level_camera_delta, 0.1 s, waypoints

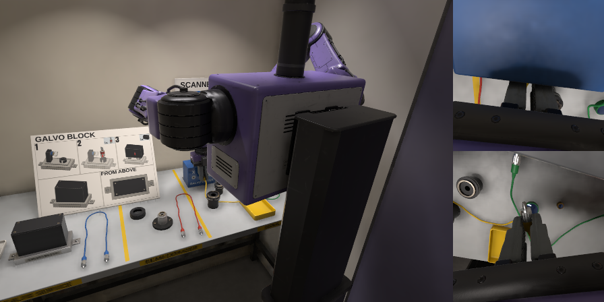R 107 470 1017, 0 100 2, 65 -1 76, 12. L -74 570 994, 5 100 1, 91 -5 41, 13. Base. Camera 627, 2 41 91, 100 -5 0

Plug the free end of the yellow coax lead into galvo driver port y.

R500499499500499500488 L500500499501501500515 B500500501
